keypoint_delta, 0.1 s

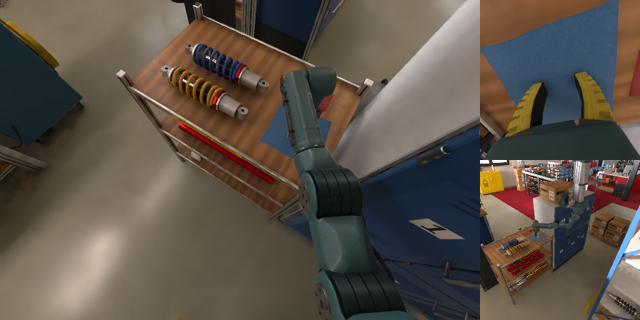R 198 644 369, 0 100 0, 50 0 87, 53. Base. Camera 1492, 0 93 36, 100 0 0

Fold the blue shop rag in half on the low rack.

R492503516500500505500500495 B500500500
